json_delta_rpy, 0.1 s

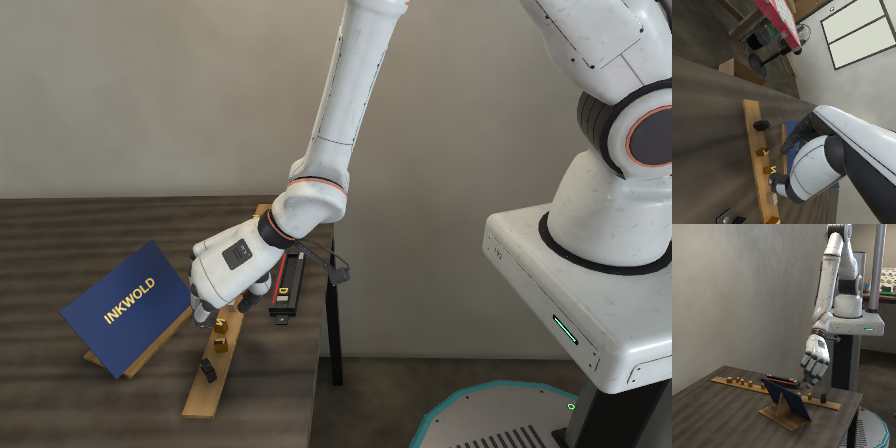R 603 -188 81, 18 -42 -89, 94 34 3, 22, tips 22 36 176, 22 98 178, 9 62 105, -14 57 93, -30 56 85. Camera 541 451 663, -18 -81 -56, -97 25 -5

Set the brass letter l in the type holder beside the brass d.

{"arm": {"position": {"x": 2.5, "y": 1.7, "z": -0.3}, "rotation": {"roll": -0.4, "pitch": 0.2, "yaw": -3.9}}}
